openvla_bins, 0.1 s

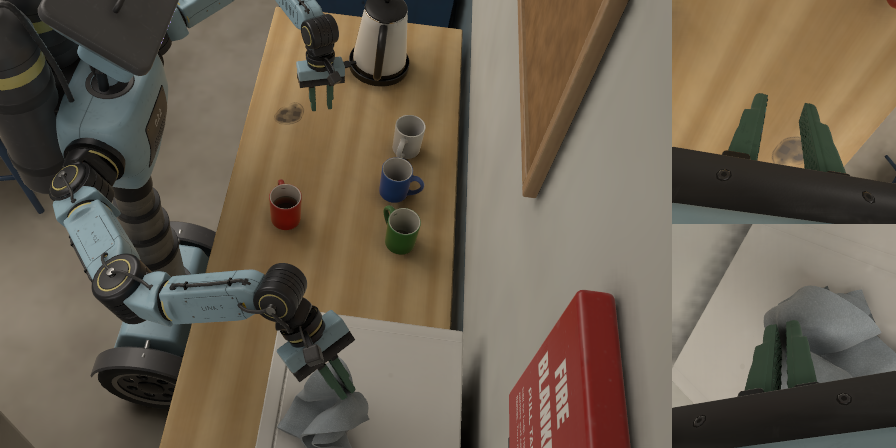R 13 270 1199, 47 79 39, -80 57 -20, 7. L -37 -302 1837, 0 69 73, -98 14 -13, 30. Camera 2393, 5 -56 -82

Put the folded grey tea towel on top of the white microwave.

135 128 137 128 129 127 13 128 128 128 128 128 128 69
